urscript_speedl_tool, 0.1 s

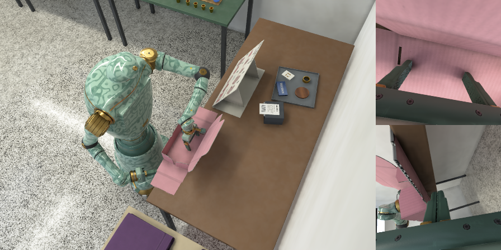R -310 1739 753, 95 17 26, -16 99 -4, 0. L -95 1699 919, 13 99 -7, -47 0 -89, 100. Base. Camera 1715, -6 85 52, 100 7 0

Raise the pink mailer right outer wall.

speedl(in_tool([-0.002, -0.002, 0.043, 0.00, 0.00, 0.00]), a=5) # right
rq_move(243) # right
speedl(in_tool([0.000, 0.000, 0.000, 0.00, 0.00, 0.00]), a=5) # left
rq_move(23) # left
set_base([0.000, 0.000, 0.00])
